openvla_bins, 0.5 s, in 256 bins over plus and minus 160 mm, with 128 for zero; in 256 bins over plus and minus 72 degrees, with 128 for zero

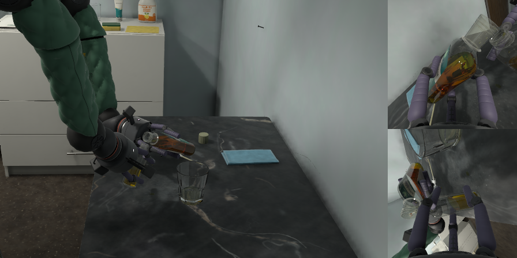R -133 97 1132, 35 37 86, -1 92 -39, 51. L -58 49 1184, 78 31 -54, -62 33 -71, 55. Camera 648, 5 -91 -42

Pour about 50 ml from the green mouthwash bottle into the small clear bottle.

128 128 128 128 128 128 104 128 128 128 128 128 128 112
